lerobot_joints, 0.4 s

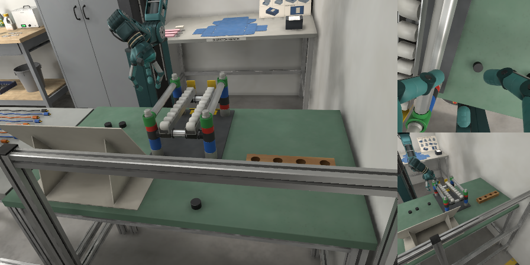R joints 73 35 87 42 -108 117, 284 -436 212, 0 0 -100, -99 -14 0, 58, tips 0 -37 152, 32 19 152, -32 19 152. Torso joints 811. Base. Camera 1073 -1197 664, -51 67 -54, 83 55 -11
{"j1.pos": 73.4, "j2.pos": 34.8, "j3.pos": 87.0, "j4.pos": 42.2, "j5.pos": -108.5, "j6.pos": 117.5, "grip.pos": 39, "thumb_x.pos": 0.0, "thumb_y.pos": -36.8, "thumb_z.pos": 152.3, "index_x.pos": 32.2, "index_y.pos": 18.6, "index_z.pos": 152.3, "middle_x.pos": -32.3, "middle_y.pos": 18.7, "middle_z.pos": 152.2, "t1.pos": 811.1, "forward.pos": 0.0, "left.pos": 0.0, "turn_left.pos": 0.0}

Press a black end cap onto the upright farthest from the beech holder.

{"j1.pos": 79.3, "j2.pos": 23.5, "j3.pos": 89.2, "j4.pos": 36.8, "j5.pos": -94.8, "j6.pos": 120.3, "grip.pos": 32, "thumb_x.pos": 0.0, "thumb_y.pos": -32.2, "thumb_z.pos": 152.5, "index_x.pos": 27.5, "index_y.pos": 15.9, "index_z.pos": 152.5, "middle_x.pos": -27.7, "middle_y.pos": 16.0, "middle_z.pos": 152.5, "t1.pos": 811.2, "forward.pos": 0.0, "left.pos": 0.0, "turn_left.pos": 0.0}
